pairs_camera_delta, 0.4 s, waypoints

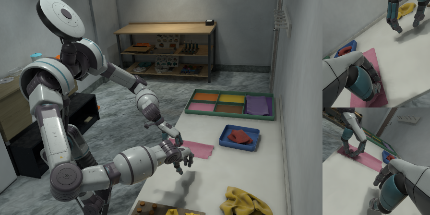R 116 307 1508, 18 81 56, 56 -55 62, 40, tips 21 28 153, 30 88 155, 6 88 154. L 64 239 1735, 8 89 45, -96 -6 29, 2, tips 23 -52 149, 29 -72 152, 6 -77 152. Base. Camera 1024, -7 -89 -45

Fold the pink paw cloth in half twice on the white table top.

R: position x=+0 y=+0 z=+0 grip=+1 thumb thumb_x=+0 thumb_y=+0 thumb_z=+0 index index_x=+0 index_y=+0 index_z=+0 middle middle_x=+0 middle_y=+0 middle_z=+0 | L: position x=-4 y=+1 z=+1 grip=+5 thumb thumb_x=-2 thumb_y=+6 thumb_z=+3 index index_x=+0 index_y=-1 index_z=+1 middle middle_x=+0 middle_y=+2 middle_z=+1 | base forward=+0 left=+0 turn_left=+0.0
